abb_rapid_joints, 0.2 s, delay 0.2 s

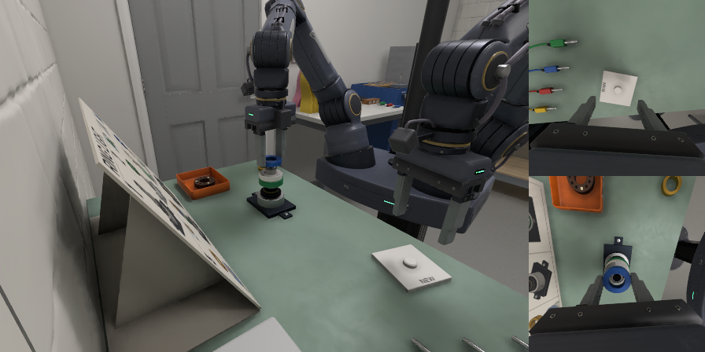R joints 0 30 26 93 -33 71 -51, 464 -118 1005, 0 0 -100, -100 0 0, 49. L joints -11 22 -4 102 -22 61 -2, 444 204 980, 0 1 -100, -35 -94 0, 75. Torso joints 504. Base. Camera 875 302 1223, -62 -67 -41, -73 68 0
T_ROB_R: MoveAbsJ [0.0,30.3,26.4,93.5,-33.3,71.3,-51.3], vmax, fine, tool0;
T_ROB_R: g_MoveTo 48.7;
T_ROB_L: MoveAbsJ [-10.7,21.8,-4.0,101.9,-21.6,60.6,-2.3], vmax, fine, tool0;
T_ROB_L: g_MoveTo 74.9;
Set_torso [503.7];
Set_base [0.0,0.0,0.0];

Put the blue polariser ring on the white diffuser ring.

T_ROB_R: MoveAbsJ [0.2,30.5,26.1,94.3,-33.6,70.3,-51.1], vmax, fine, tool0;
T_ROB_R: g_MoveTo 42.9;
Set_base [0.1,0.0,0.0];
